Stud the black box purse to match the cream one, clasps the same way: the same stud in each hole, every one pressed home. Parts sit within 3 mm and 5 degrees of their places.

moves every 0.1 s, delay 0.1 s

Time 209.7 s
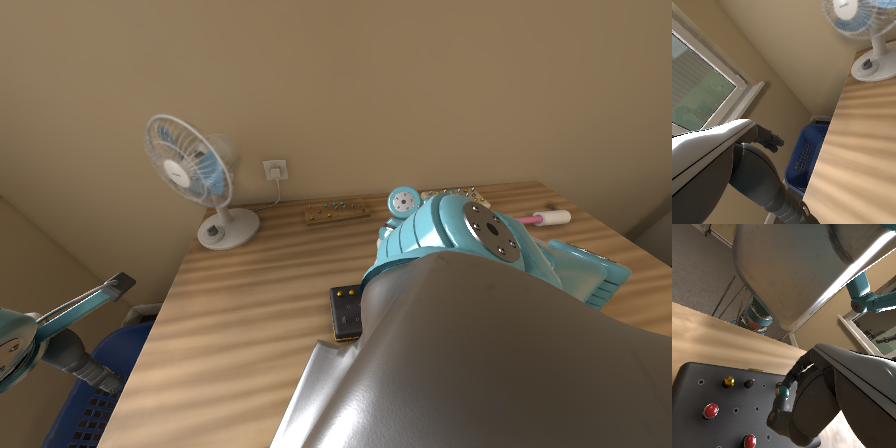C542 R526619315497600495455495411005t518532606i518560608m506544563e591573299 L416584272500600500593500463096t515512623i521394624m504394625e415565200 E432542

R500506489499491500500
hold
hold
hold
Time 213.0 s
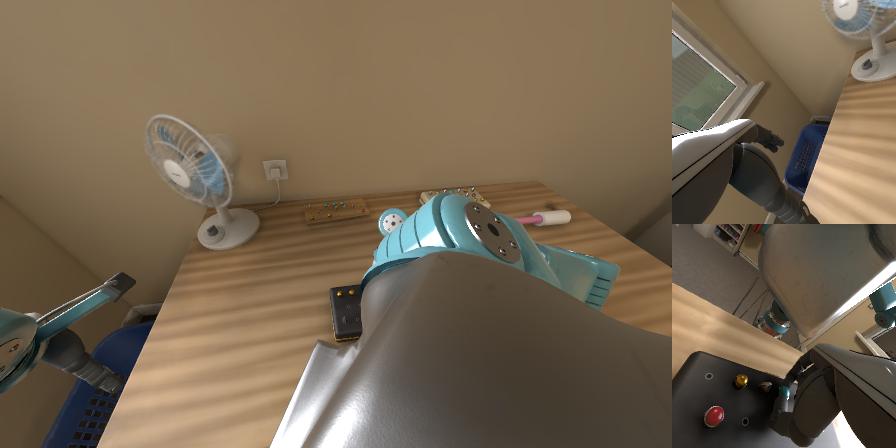C542 R527628310498600494468494406005t516532606i518560608m506545563e590574299 L416584272500600500593500463096t515512623i521394624m504394625e415565200 E432542

R500500499
R500497499
R499497499
R499497499
hold
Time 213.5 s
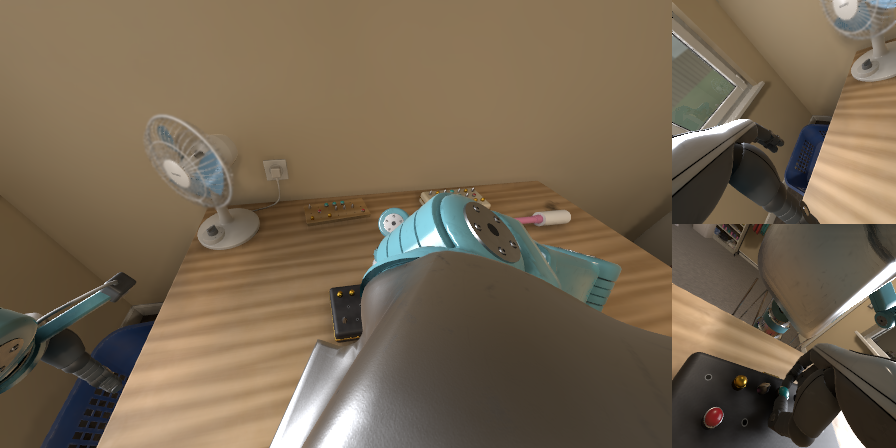C542 R527628310498600494468494406005t516532607i518560608m506545563e590574299 L416584272500600500593500463096t515512623i521394624m504394625e415565200 E432542

hold
R500499500
Rt500502499i501496498
Rt500499500i500499500
Ri500501500
Rt500498500i500502500
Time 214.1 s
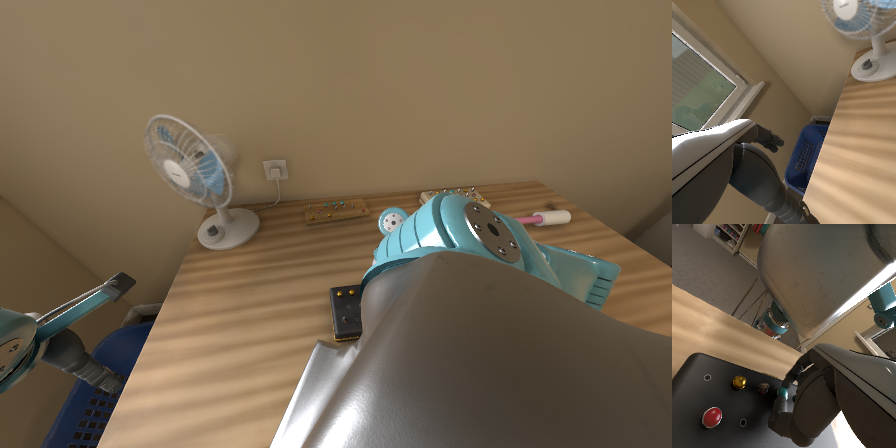C542 R526627310498600494468493406006t516531607i518560608m506545563e590574299 L416584272500600500593500463096t515512623i521394624m504394625e415565200 E432542

Rt500498500i500503500
Rt500497501i500503500
Rt500497500i499505500m500499504
Rm500498507
Rt501499499m500498507
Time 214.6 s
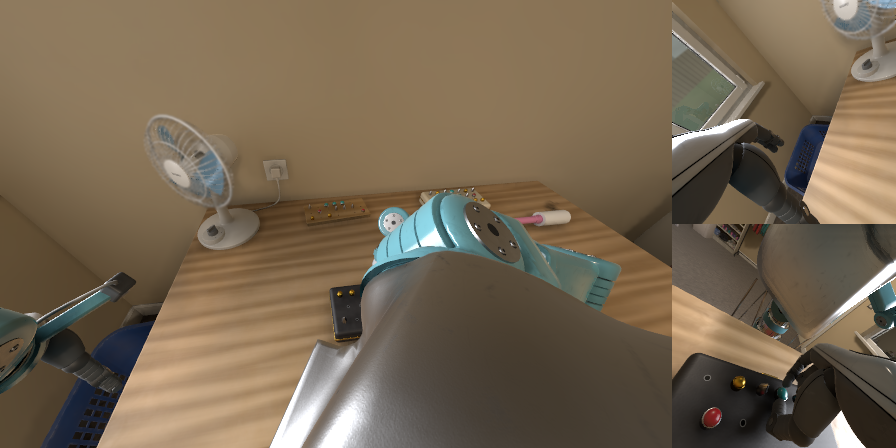C542 R527627310498600494468493406011t516528607i518564608m506545564e590574299 L416584272500600500593500463096t515512623i521394624m504394625e415565200 E432542

Rm500500506
R500498500m500500504
R499494500m500500503
R499488500
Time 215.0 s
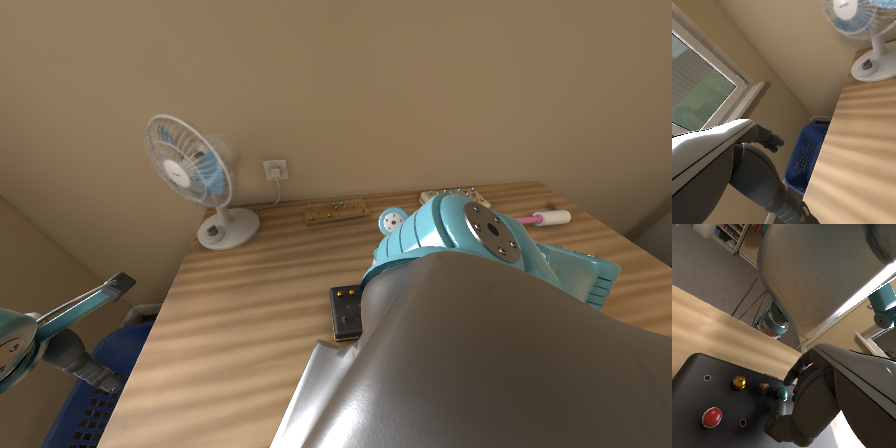C542 R526627310498600494468493406013t517527606i517567608m506544572e590574299 L416584272500600500593500463096t515512623i521394624m504394625e415565200 E432542

R500484501
R499482505500502499500
R496481512500507500500
R494482521500512500500
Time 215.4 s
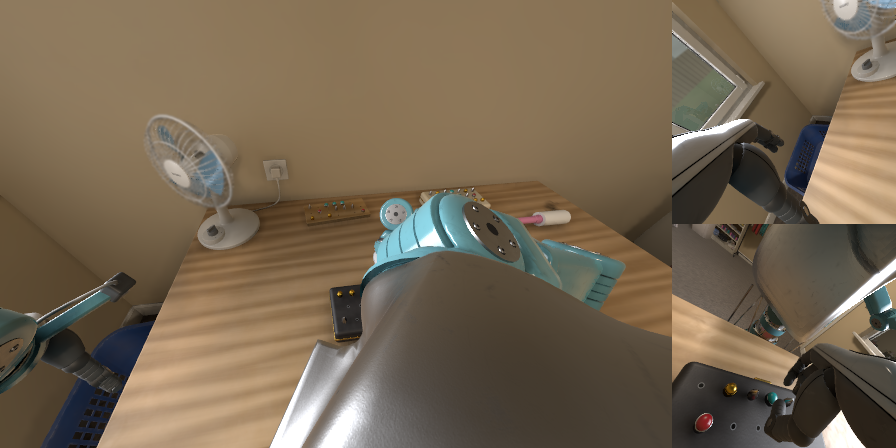C542 R526621310498600494467494406013t517527606i517567608m506543574e591572301 L416584272500600500593500463096t515512623i521394624m504394625e415565200 E432542

R493486529500516500500
R491491535500518500500
R490496538500519500500
R489498539500520500500
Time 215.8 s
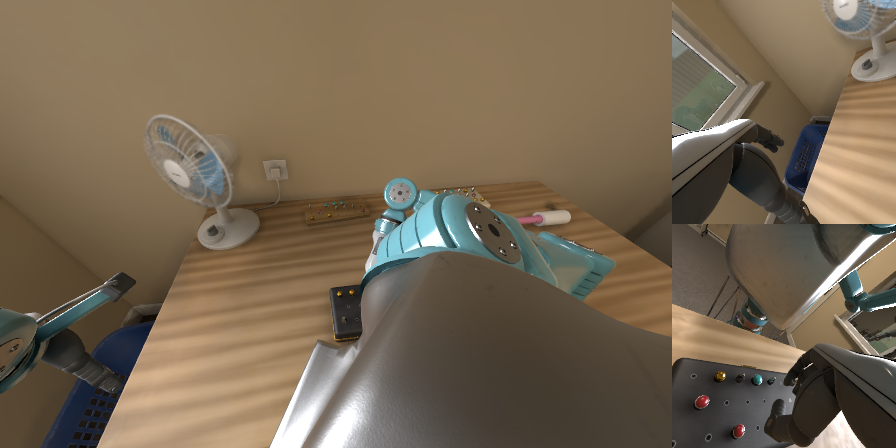C542 R523615322497600494448494415013t517527606i517567608m506543574e589573305 L416584272500600500593500463096t515512623i521394624m504394625e415565200 E432542

R490499539501520500500
R490499539501519500500
R490500539501519500500
R489500539500519500500
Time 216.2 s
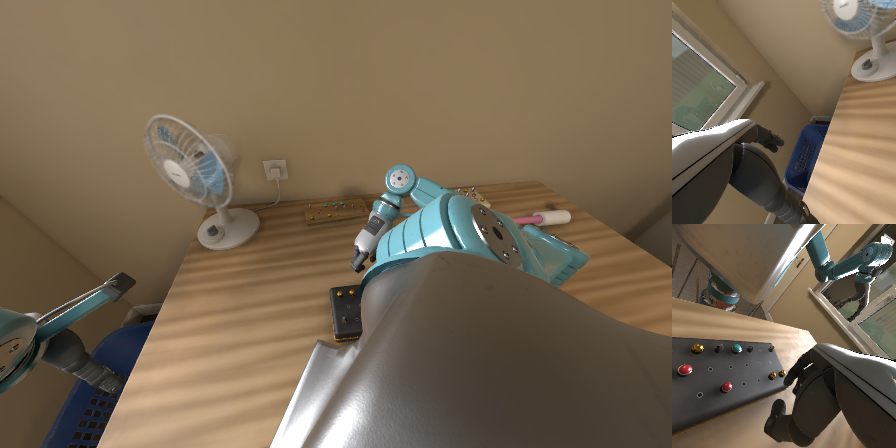C542 R519614338496600495426494433013t517527606i517567608m506543574e586575311 L416584272500600500593500463096t515512623i521394624m504394625e415565200 E432542

R487500539501519500500e492499516
R486501540501519500500
R488502539501519500500
R488501538501519500500
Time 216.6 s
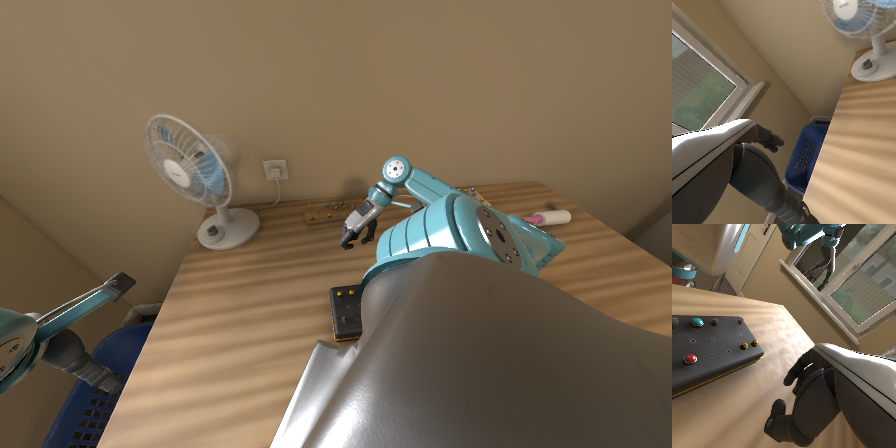C542 R513614355495600497410494456013t517527606i517567608m506543574e582575318 L416583272500600500593500463096t515512623i521394624m504394625e415565200 E432542

R488500538501520500500
R488499538501520500500
R488500538501519500500
R489500539501519500500
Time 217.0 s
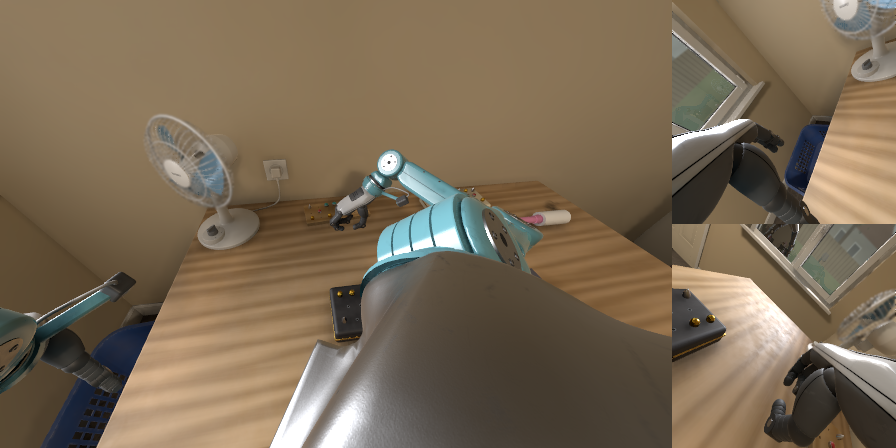C542 R508614371494600498402494483013t517527606i517567608m506543574e577575324 L416583272500600500593500463096t515512623i521394624m504394625e415564200 E432542

R489500540501519500500
R488501540500519500500
R487500539500520500500e487491518
R487500539501520500500
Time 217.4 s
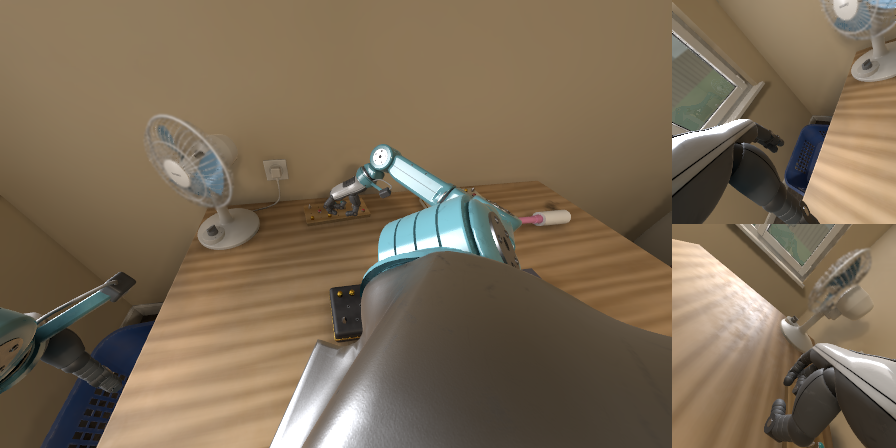C542 R503614388494600500401494511013t517527606i517567608m506543574e571573331 L416583272500600500593500463096t515512623i521394624m504394625e415564200 E432542

R487501539501519500500
R489503539501519500500
R490507538501519500500
R490512537501519500500
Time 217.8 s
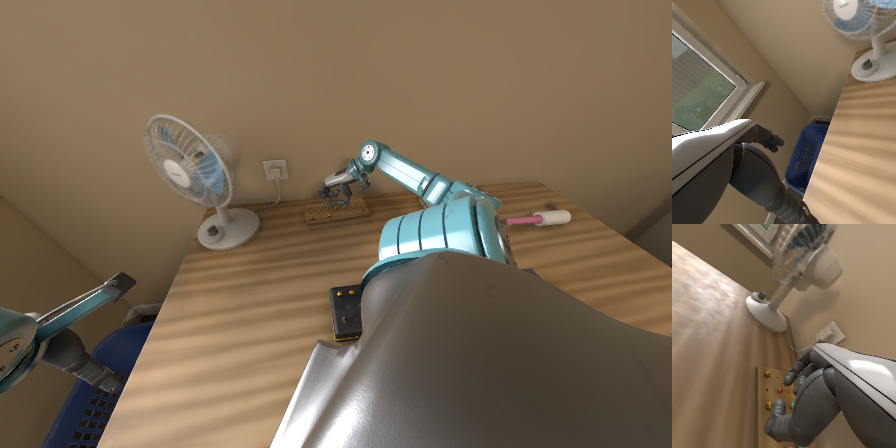C542 R498615404494600501408494538013t517527606i517567608m506543574e564569339 L416584272500600500593500463096t515512623i521394624m504394625e415564200 E432542

R490517536501519500500
R491519532501520500500
R492520526501520500500
R494520519501519500500
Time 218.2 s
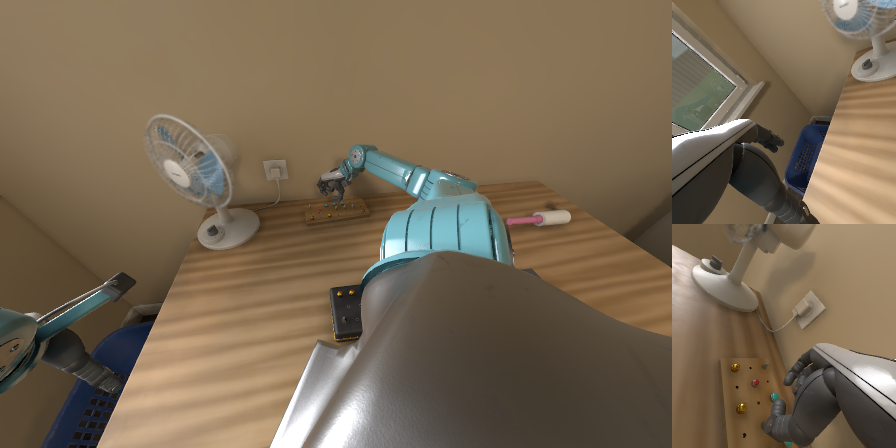C542 R494621419495600503422494562013t517527606i517567608m506543574e556566346 L416584272500600500593500463096t515512623i521394624m504394625e415564200 E432542

R495519514501519500500e487499506
R496516511501517500500
R497512508501513500500
R498509504500508500500
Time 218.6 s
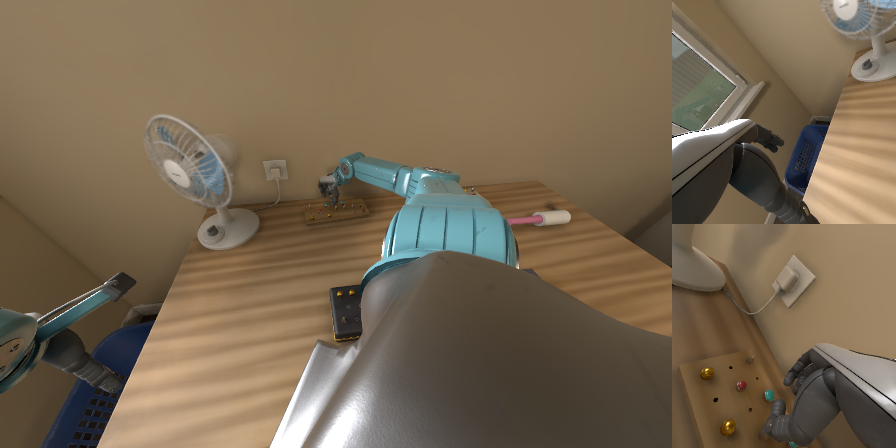C542 R492628426496600505441494581013t517527606i517567608m506543574e549566348 L416584272500600500593500463096t515512623i521394624m504394625e415564200 E432542

R499504502500504499500
hold
hold
hold
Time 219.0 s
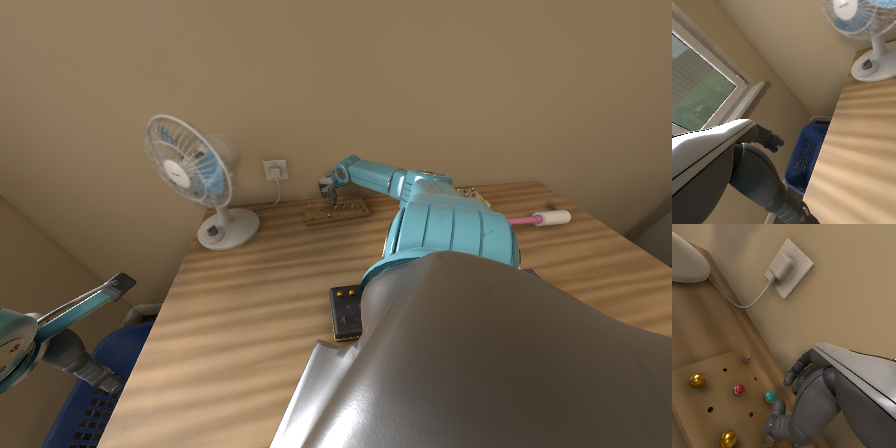C542 R491630428497600505448494585013t517527606i517567608m506543574e547567348 L416584272500600500593500463096t515512623i521394624m504394625e415565200 E432542

hold
R498507500
R495514499
R495516499
